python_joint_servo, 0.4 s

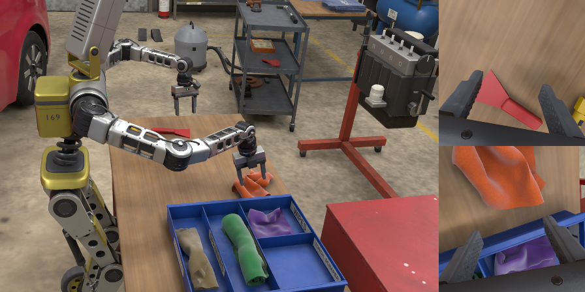R joints 73 28 -72 61 65 -79 -59, 621 -212 116, 25 0 -97, 97 0 25, 75. L joints 84 63 -88 98 94 -80 -41, 458 294 152, 4 -17 -99, -97 -26 0, 70. Torso joints 433. Base. Camera 67 -1705 1130, 24 84 -49, 97 -23 7
right.servo_j([1.280, 0.483, -1.249, 1.066, 1.133, -1.387, -1.029])
right.gripper.move(0.075)
left.servo_j([1.474, 1.096, -1.539, 1.708, 1.635, -1.394, -0.712])
left.gripper.move(0.070)
torso.move(0.433)
base.move(0.000, 0.000, 0.000)

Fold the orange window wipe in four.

right.servo_j([1.228, 0.360, -1.264, 0.873, 1.150, -1.383, -1.087])
right.gripper.move(0.058)
